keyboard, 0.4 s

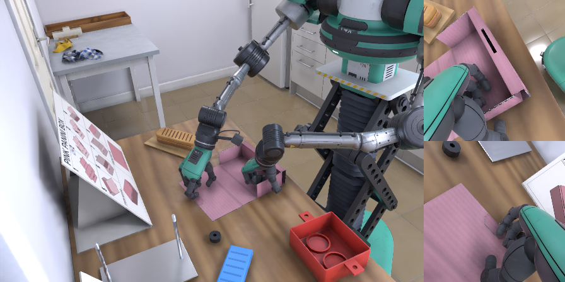R -81 687 786, 8 99 8, -68 11 -73, 20, tips 16 22 107, 17 71 107, 6 43 74, -10 40 66, -21 39 59. L 104 685 783, 19 97 -12, 50 -20 -84, 32, tips 16 -15 108, 16 -80 109, 6 -43 74, -10 -40 66, -21 -39 59. Base. Camera 690, -4 55 84, 100 8 0

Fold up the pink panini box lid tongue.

R> a19 r10 w4 k3 j3 z2 L> z7
